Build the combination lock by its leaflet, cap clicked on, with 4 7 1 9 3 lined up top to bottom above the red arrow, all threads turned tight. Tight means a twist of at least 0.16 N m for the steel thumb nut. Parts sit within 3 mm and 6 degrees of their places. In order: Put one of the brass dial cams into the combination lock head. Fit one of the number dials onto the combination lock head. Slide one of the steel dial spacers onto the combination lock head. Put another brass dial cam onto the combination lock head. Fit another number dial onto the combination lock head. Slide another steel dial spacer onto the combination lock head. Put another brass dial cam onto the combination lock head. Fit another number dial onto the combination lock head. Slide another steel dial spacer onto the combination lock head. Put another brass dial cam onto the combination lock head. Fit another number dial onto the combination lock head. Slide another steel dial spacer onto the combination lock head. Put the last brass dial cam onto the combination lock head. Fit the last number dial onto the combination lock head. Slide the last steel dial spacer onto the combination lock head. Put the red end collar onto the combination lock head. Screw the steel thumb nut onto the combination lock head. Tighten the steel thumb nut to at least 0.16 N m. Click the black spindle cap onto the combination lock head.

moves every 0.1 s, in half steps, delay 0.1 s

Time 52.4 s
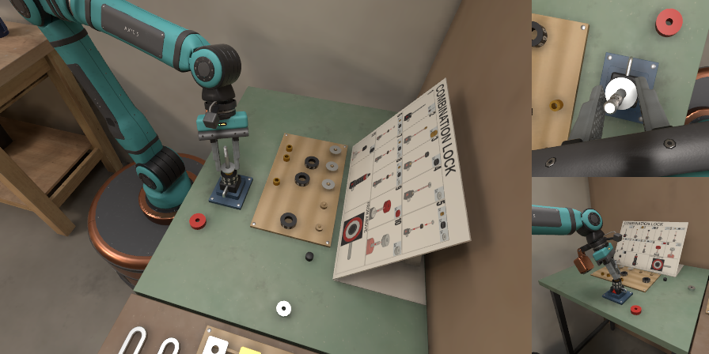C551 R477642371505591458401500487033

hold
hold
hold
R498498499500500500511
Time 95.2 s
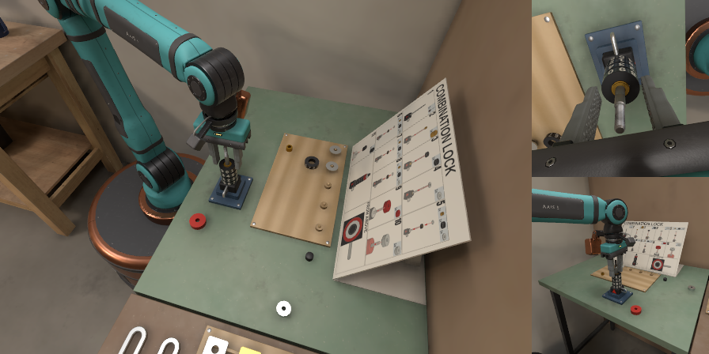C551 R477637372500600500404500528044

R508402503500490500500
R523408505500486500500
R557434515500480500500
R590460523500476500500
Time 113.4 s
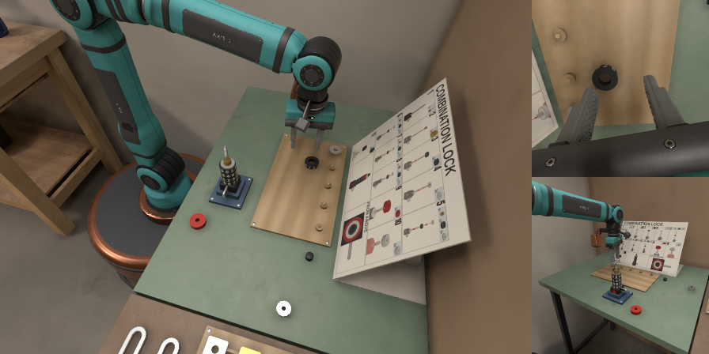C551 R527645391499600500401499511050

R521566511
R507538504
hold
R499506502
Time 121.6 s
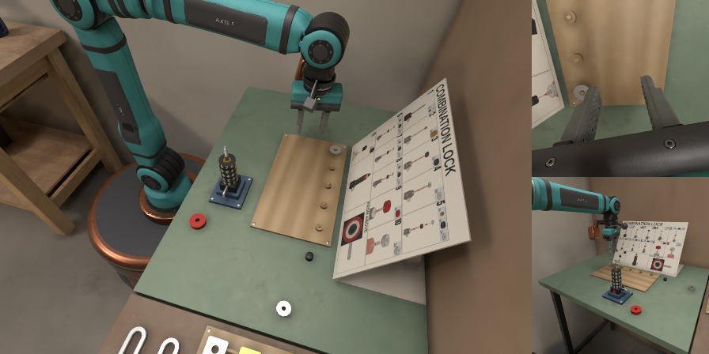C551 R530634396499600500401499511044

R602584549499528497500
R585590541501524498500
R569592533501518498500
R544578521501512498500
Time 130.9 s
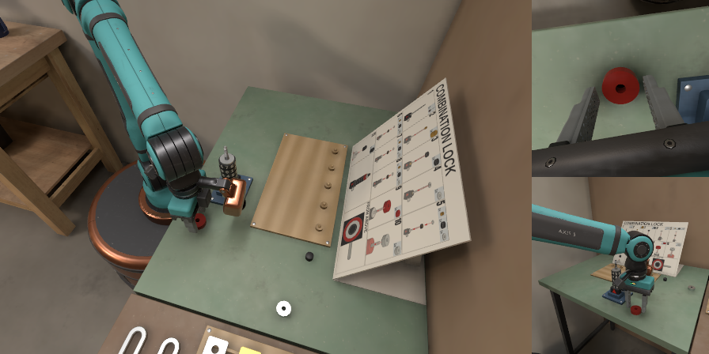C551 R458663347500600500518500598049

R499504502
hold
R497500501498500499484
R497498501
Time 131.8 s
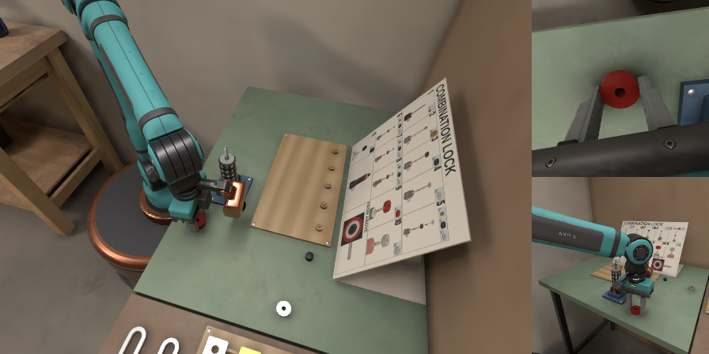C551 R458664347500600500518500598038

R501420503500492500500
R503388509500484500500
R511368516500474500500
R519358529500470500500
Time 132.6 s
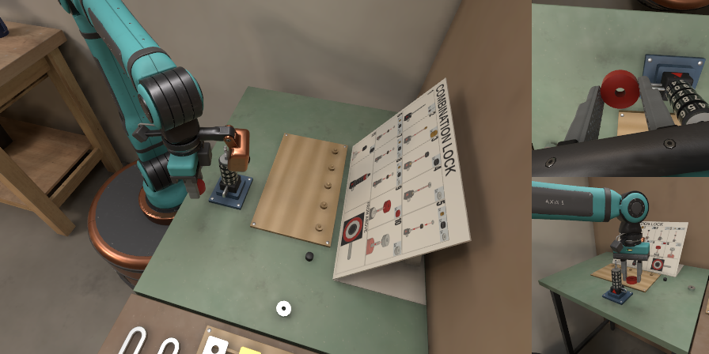C551 R462633353500600499498501600038

R569432592500468500500
R565464587500476500500
R550488570503484499500
R532502547503492499500
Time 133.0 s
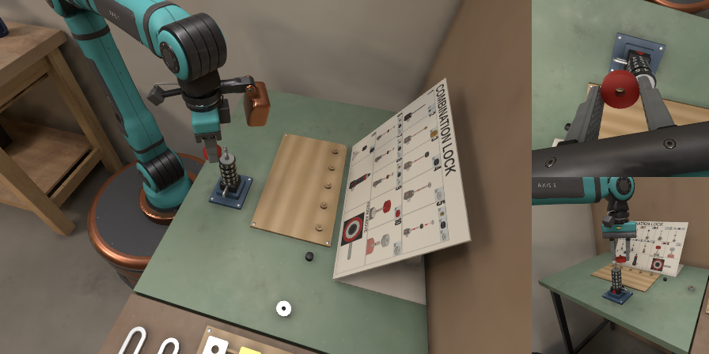C551 R472620366500600499481501598038

R517506525
hold
hold
hold
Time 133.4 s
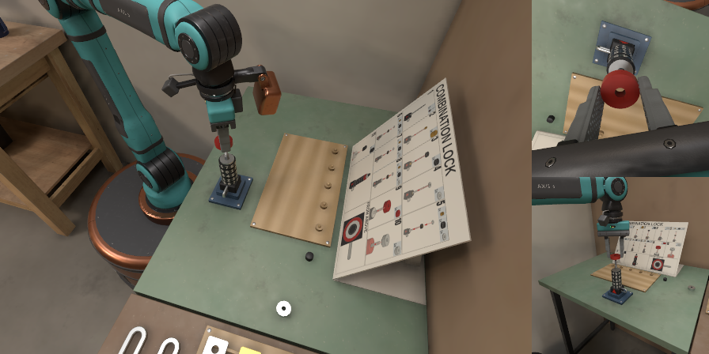C551 R477620372500600500477500597038

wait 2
R500504500
R500510500
R500518500
R499526502
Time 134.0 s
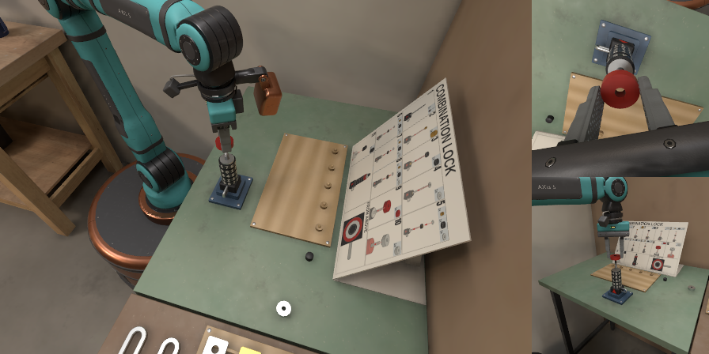C551 R477621372500600500477500597038

R497538501
R497550501
R497550501
R497540501
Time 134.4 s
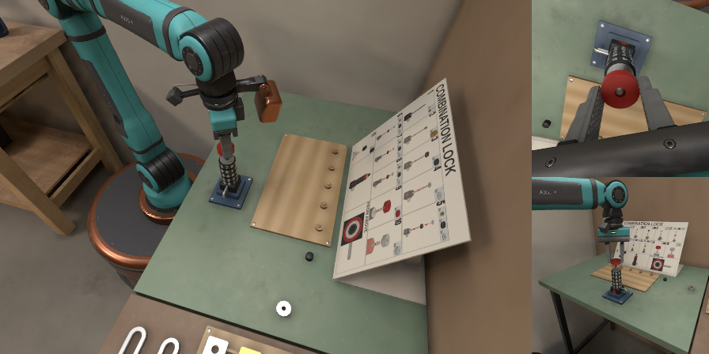C551 R477627372500600500477500597038

R499524502
hold
hold
hold
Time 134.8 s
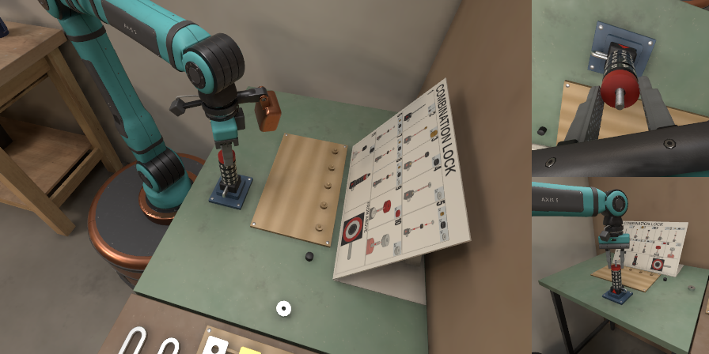C551 R477632372500600500477500597038

hold
R497500501500500500511
hold
hold
hold
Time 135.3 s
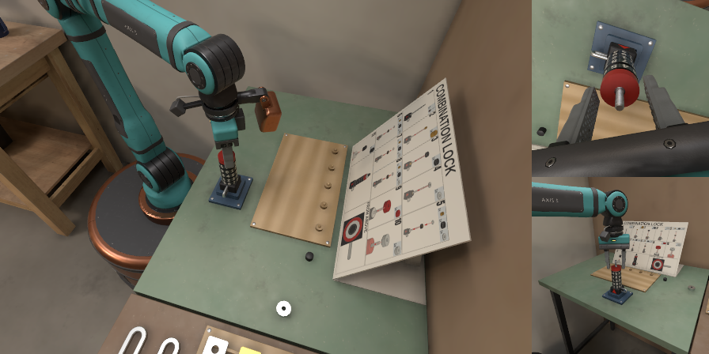C551 R477632372500600500477500597049

R498492499
R500480500
R498462499501498498490
R499440497
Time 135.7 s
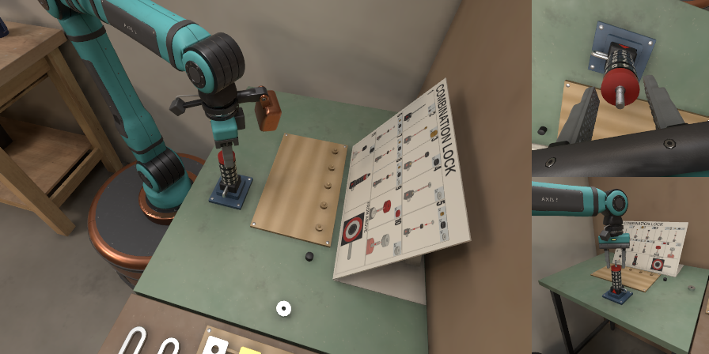C551 R477631372500600500477500597049

R505432482500492500500
R516438458500486500500
R529458426500478500500
R539480399500470500500
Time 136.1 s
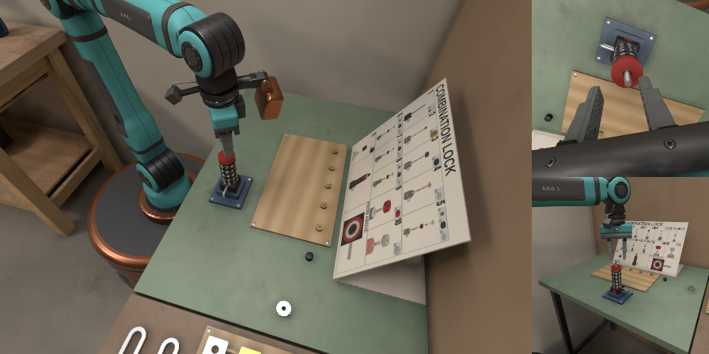C551 R479621369500600500473500596039

R546500382500466500500
R548516374500462500500
R548526371498460499500
R549534372498460499500
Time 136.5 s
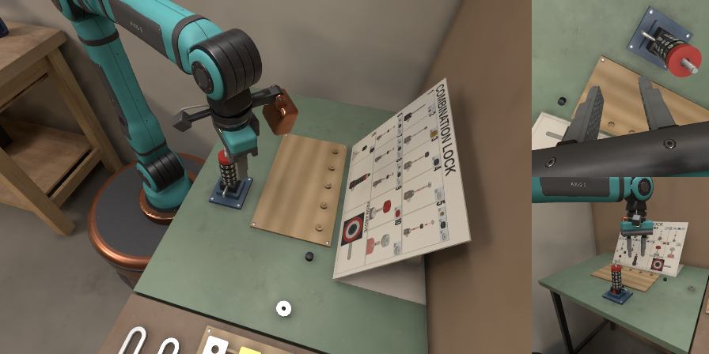C551 R486621351500600501455499590039

R548540374498460499500
R549546377497460501500
R545552379497460501500
R546556382497460501500
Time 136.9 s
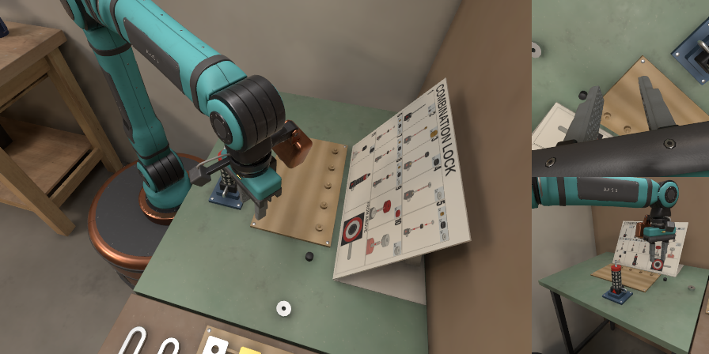C551 R494628331500600501437500578039

R543562385500460500500
R544568388500460500500
R542576391500462500500
R540584397498462499500
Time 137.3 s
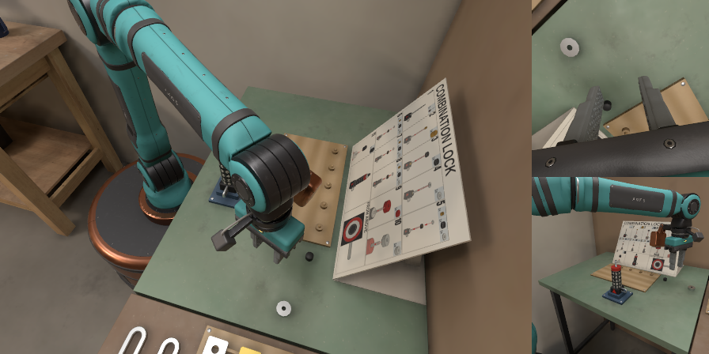C551 R501638312500600501422499562039

R534590410498464499500
R528594428498468499500
R519584448498478499500
R510566470498486499500
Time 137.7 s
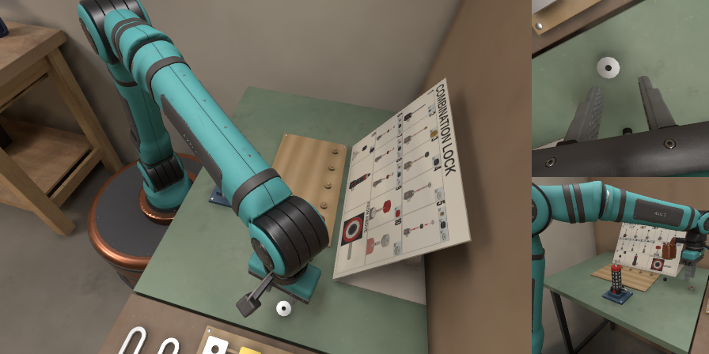C551 R507652298500600501411500546039

R504542486
R499522497
hold
hold
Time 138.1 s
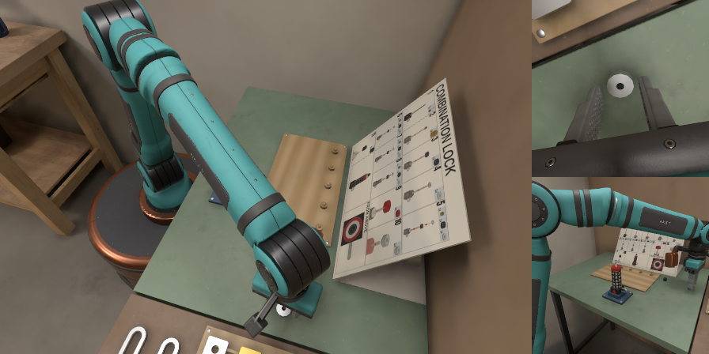C551 R508660296500600500409500542039

R499498502
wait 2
R497510501
R497522501
R497524501
hold
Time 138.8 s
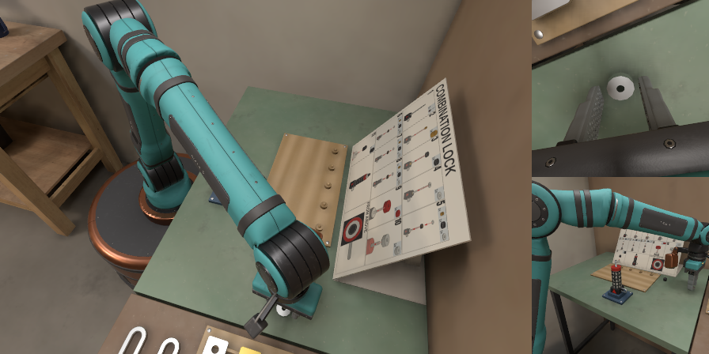C551 R508661295500600500409500542039

hold
hold
R499496502500500500483
hold
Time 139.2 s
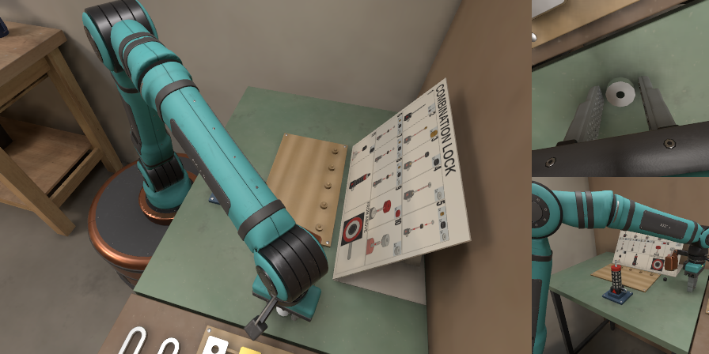C551 R508664295500600500409500542039

hold
hold
hold
R498484503500500500492
R498468503500498500500
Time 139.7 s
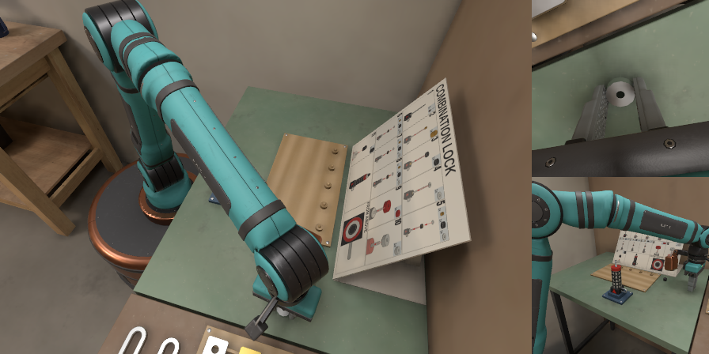C551 R508664295500600500409500542028

R496438507500496500500
R493410515500494500500
R486388529500488500500
R478376548500482500500
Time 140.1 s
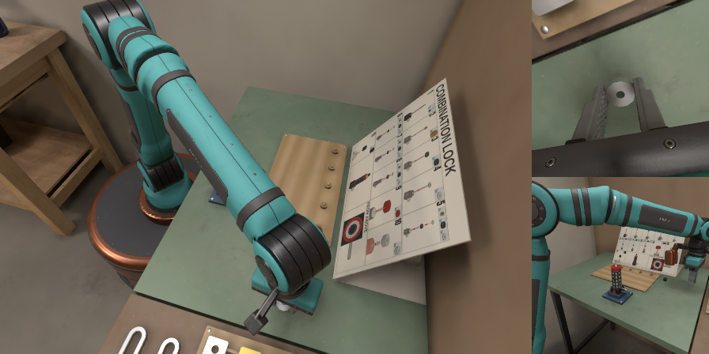C551 R508655296500600500408500540028

R470378571500478500500
R464388589500476500500
R458400602500474500500
R453414610500474500500
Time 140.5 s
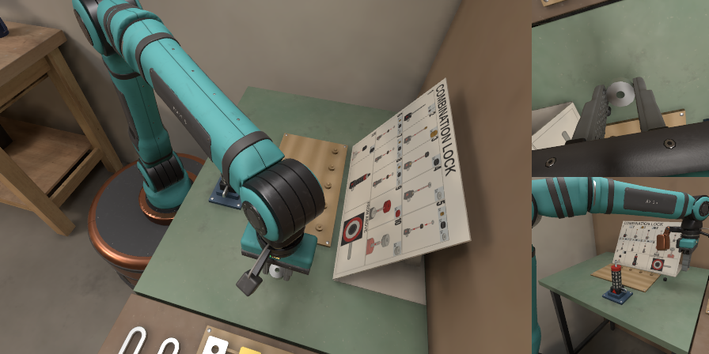C551 R504637307500600500404500529028

R450424618500474500500
R447436626502474501500
R447444630502474501500
R445454633502474501500
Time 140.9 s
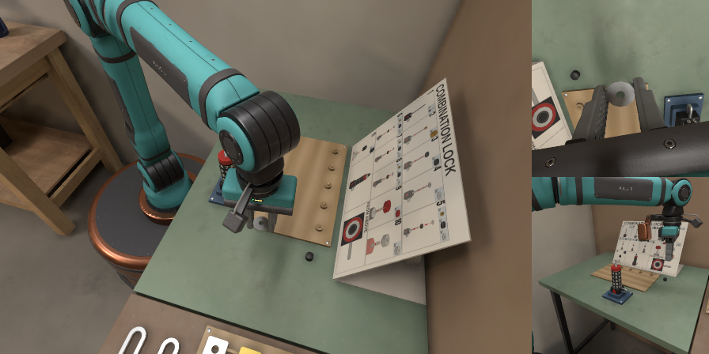C551 R496625325500600500401500515028

R445462633500474500500
R444470635500474500500
R443478637500474500500
R443486637503474499500
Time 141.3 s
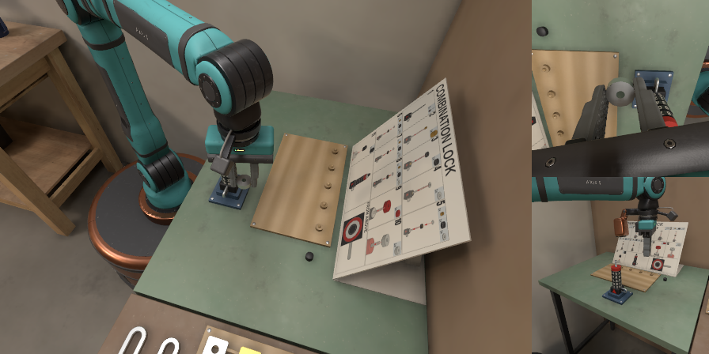C551 R488619346500600499400500501028

R445496629503478499500
R450502618503482499500
R461506594502488501500
R471506567
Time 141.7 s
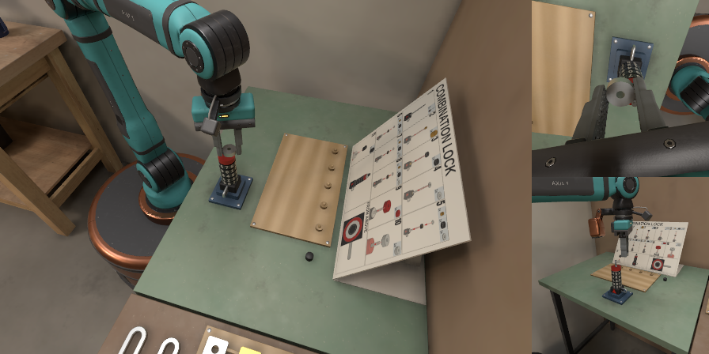C551 R479619365500600500401500489028

R482504539
hold
hold
hold
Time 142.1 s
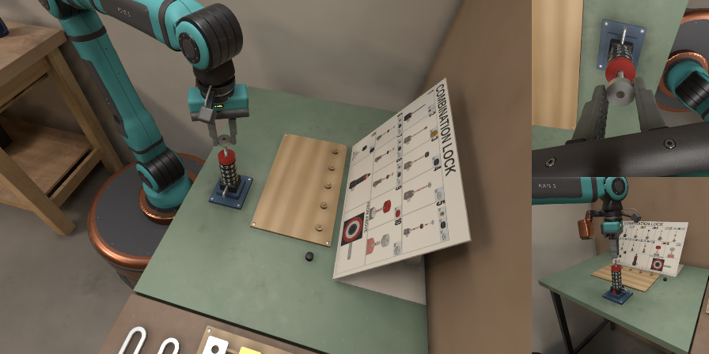C551 R477620372499600500401500487028

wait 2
R498504499
R498510499
R498516499
R497516501
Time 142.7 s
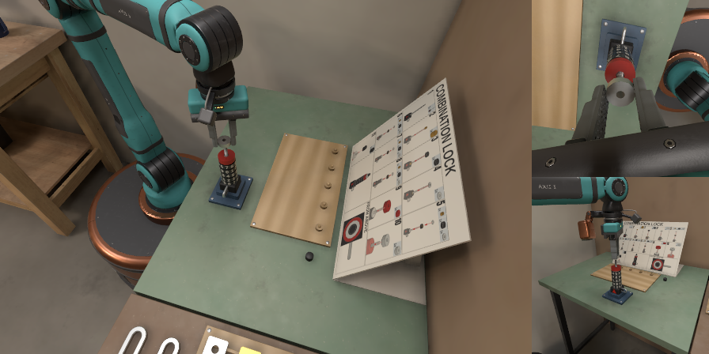C551 R477621372499600501401499487028

R497510501
hold
hold
R499500502
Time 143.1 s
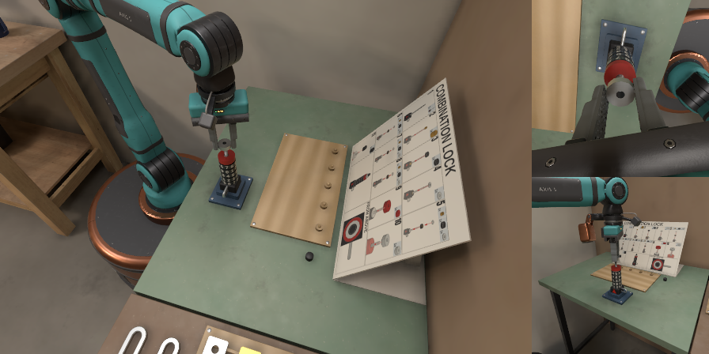C551 R477623372499600500401500487028

hold
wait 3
R498510499
R498522499
R497528501
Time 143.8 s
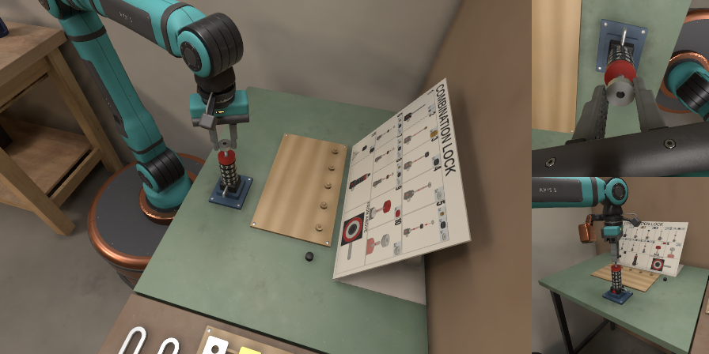C551 R477624372499600500401500487028

R497524501498504499500
R497512501498524499500
R497504501498552499500
R497500501500590500500
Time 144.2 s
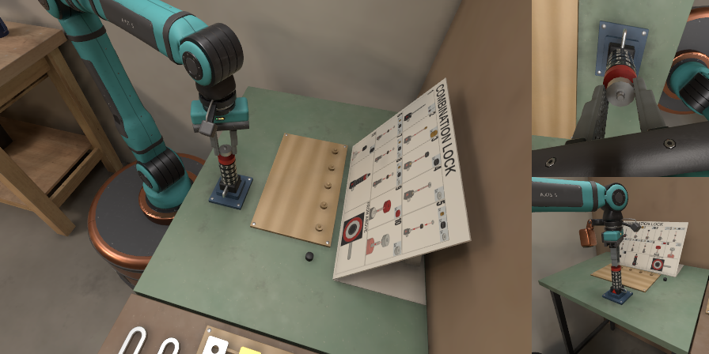C551 R477627372500600500400500493028

R497500501500620500500
R497500501500640500500
R497500501500648500500
R497500501500650500500
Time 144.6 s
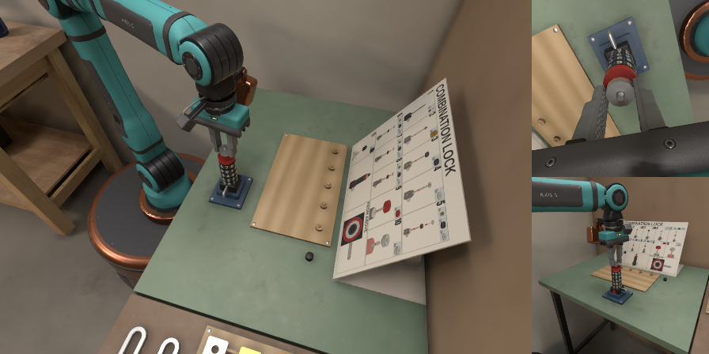C551 R477627372500600500415500553028

R497500501500652500500
R499500502498652499500
R499500502498652499500
R499500502498652499500
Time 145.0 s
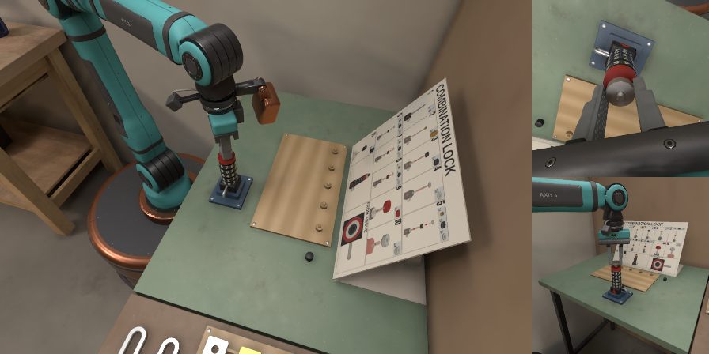C551 R477627372500600500481500598028

R499500502498652499500
R499500502498652499500
R499500502498652499500
R499500502500652500500
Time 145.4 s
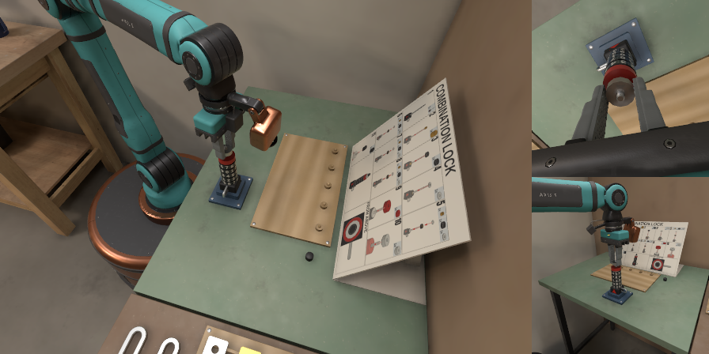C551 R477627372500600500559500581028

R499500502500652500500
R500500500500652500500
R500500500500652500500
R500500500500652500500
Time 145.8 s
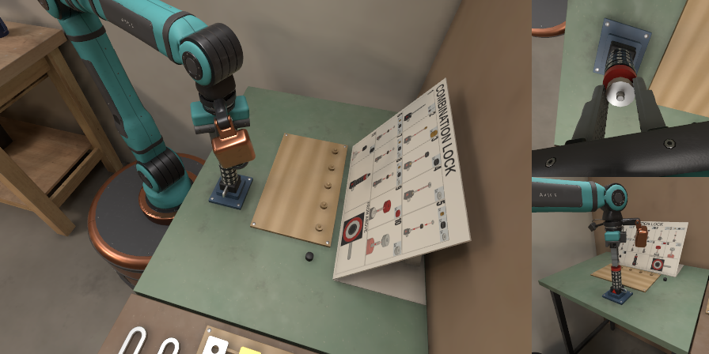C551 R477628372500600500599500511028

R498500499500652500500
R498500499500652500500
R498500499500652500500
R498500499500652500500
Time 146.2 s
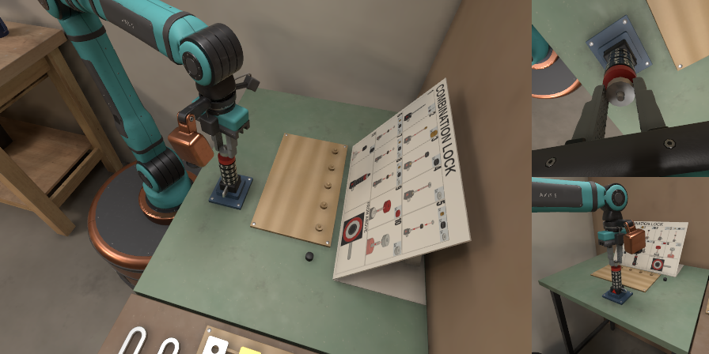C551 R477628372500600500576500435028

R498500499500652500500
R498500499500652500500
R498500499500648500500
R498500499500626500500
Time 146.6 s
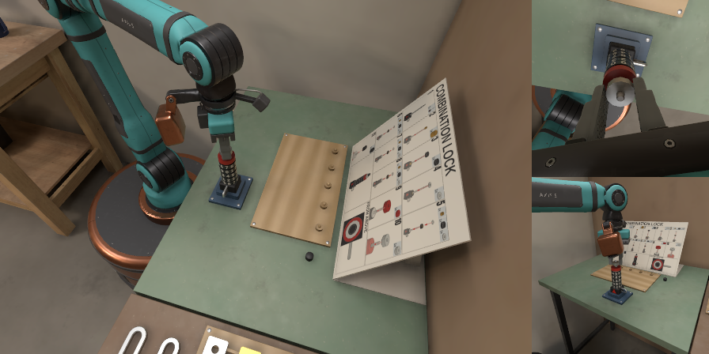C551 R477628372500600500504500400028

R498500499500598500500
R498500499500562500500
hold
hold
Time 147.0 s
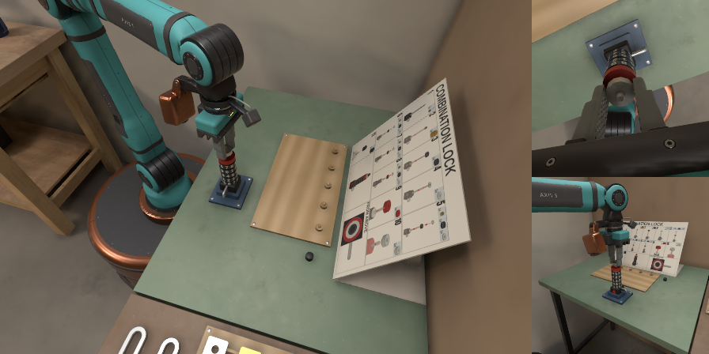C551 R477628372500600500453500412028

hold
hold
hold
R497500501500500500510
R497500501500500500507
